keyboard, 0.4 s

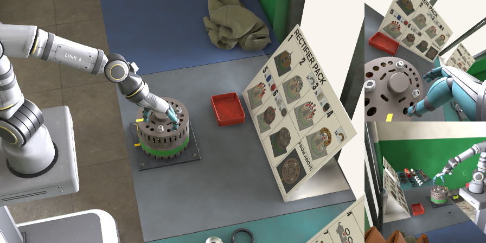R -84 1130 956, 0 100 0, 94 0 -33, 71, tips 13 -3 105, 20 80 106, 6 81 105. Base. Camera 1279, -2 76 65, 100 2 0

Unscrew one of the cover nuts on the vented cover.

> f1 e28 x16 thumb 0 5 1 index 0 -4 1 middle 0 -6 0
